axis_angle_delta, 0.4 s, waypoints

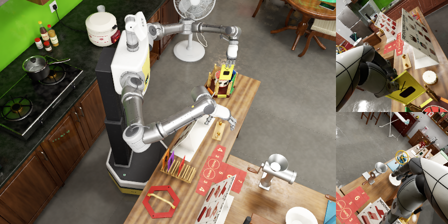R 558 -400 643, 0 0 -100, 100 0 0, 104, tips 9 -10 133, 25 112 135, 6 113 135, -11 113 131. L 642 327 335, 1 -8 -100, -2 100 -8, 0, tips 17 -41 134, 25 -58 136, 6 -56 135, -11 -47 60. Base. Camera 408 -1304 1898, -7 60 -80, 99 13 1

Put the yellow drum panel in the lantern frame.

right position: 0.0 0.0 0.0; thumb: 0.0 0.0 0.0; index: 0.0 0.0 0.0; middle: 0.0 0.0 0.0; ring: 0.0 0.0 0.0
left position: -0.1 0.0 -1.1; gripper: 0.0; thumb: -0.3 -1.6 -0.6; index: -0.2 0.8 -0.3; middle: -0.1 0.8 -0.5; ring: 0.0 0.0 0.0
base: 0.0 0.0 0.0
